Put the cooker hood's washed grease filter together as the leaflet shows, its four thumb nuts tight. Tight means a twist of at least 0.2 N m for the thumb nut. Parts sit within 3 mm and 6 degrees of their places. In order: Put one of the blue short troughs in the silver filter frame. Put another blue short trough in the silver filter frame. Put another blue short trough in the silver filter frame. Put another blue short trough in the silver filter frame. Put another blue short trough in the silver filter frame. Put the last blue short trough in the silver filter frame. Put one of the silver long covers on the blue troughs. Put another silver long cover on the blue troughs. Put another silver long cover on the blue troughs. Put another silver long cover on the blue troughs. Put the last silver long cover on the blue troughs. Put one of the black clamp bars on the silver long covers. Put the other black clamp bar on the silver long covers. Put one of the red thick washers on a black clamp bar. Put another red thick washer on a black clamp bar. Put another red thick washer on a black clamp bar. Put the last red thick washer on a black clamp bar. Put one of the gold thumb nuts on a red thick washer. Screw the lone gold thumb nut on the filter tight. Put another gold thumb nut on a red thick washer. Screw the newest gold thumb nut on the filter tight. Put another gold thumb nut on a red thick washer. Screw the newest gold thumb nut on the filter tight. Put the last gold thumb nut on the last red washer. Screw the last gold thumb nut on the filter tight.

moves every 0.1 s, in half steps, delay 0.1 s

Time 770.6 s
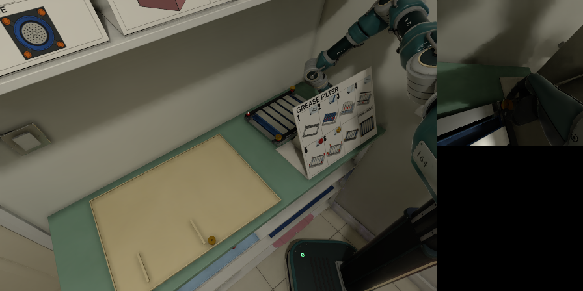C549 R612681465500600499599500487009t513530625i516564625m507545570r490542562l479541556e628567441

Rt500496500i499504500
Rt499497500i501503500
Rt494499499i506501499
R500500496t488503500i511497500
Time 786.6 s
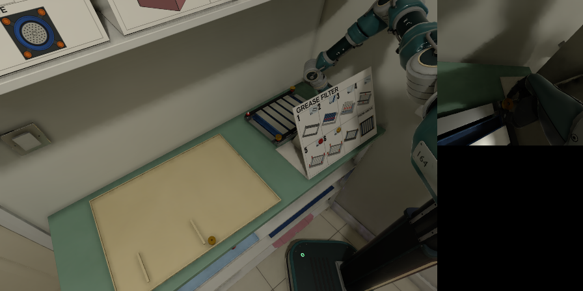C549 R612682465500600499599500487015t511527624i519568625m507545570r490542562l479541556e627567441

Rt490508500i510492500
Rt497509500i503492499
Rt505511499i497490498
Rt509511499i494489497
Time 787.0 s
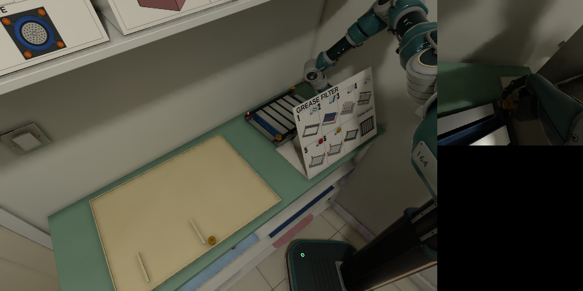C549 R612682465500600499599500487002t500535624i530560625m507545570r490542562l479541556e627567441

Rt510508499i494491497
Rt510507499
Rt510508499i494492497
Rt511508498
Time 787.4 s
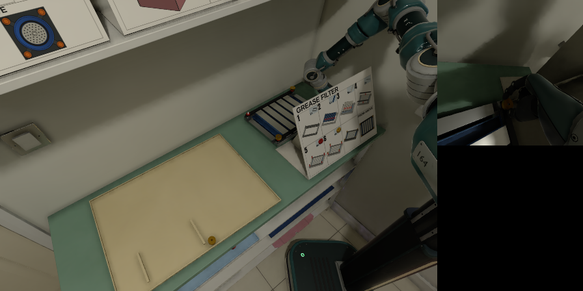C549 R612681465500600499599500487003t502534624i527560625m507545570r490542562l479541556e627567441

Rt512509497i494491496
Rt512510497i494491496
Rt512511497i494490496
Rt511512497
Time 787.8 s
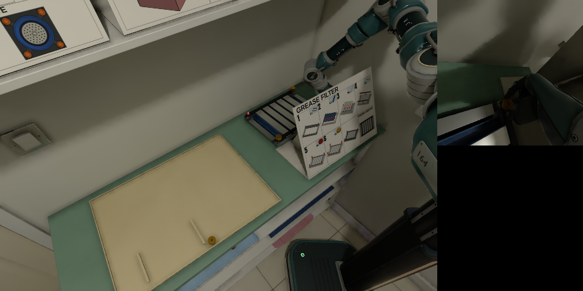C549 R612682465500600499599500487008t507531625i521564625m507545570r490542562l479541556e627567441

Rt510513496i498488496
Rt504501499i497499499
Rt502498499i498502499
Rt500497499i499502499
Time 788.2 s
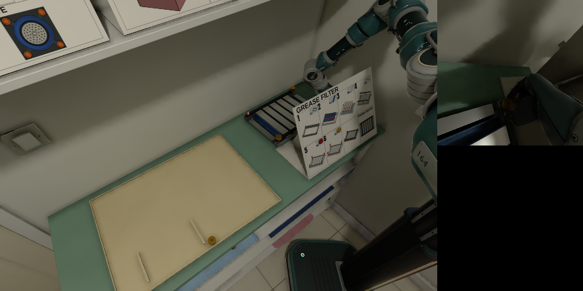C549 R612682465500600499599500487012t514528625i515566625m507545570r490542562l479541556e627567441

Rt497498500i503501500
Rt492501500i509498500
Rt487505500i513495500
Rt487508500i512493500
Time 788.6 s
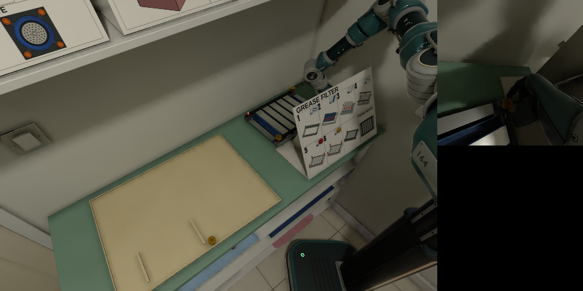C549 R612682465500600499599500487014t509527624i521567625m507545570r490542562l479541556e627567441

Rt494508500i506493500
Rt502510500i499491499
Rt508511499i494489497
Rt510511498i494489496
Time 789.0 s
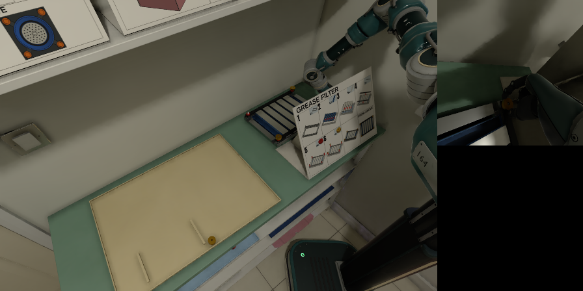C549 R612682465499600499599500487002t500535625i529559625m507545570r490542562l479541556e627567441

Rt511508499i495491497
Ri495492497
Rt511508499i494492497
Rt511509497i493492496
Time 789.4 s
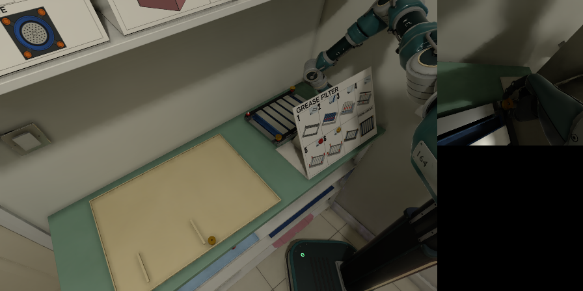C549 R612681465500600499599500487004t503534625i527561625m507545570r490542562l479541556e627567441

Rt512510497i494491496
Rt511511496i494490496
Rt510512496
Rt509513496i497488496
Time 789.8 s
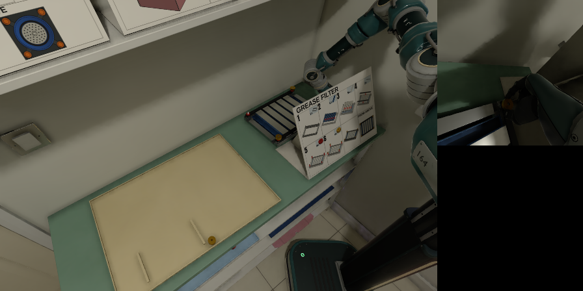C549 R612682465500600499599500487010t511530625i519564625m507545570r490542562l479541556e627567441

hold
Rt501500499i498501499
Rt499497499i499503499
Rt498497500i501503500
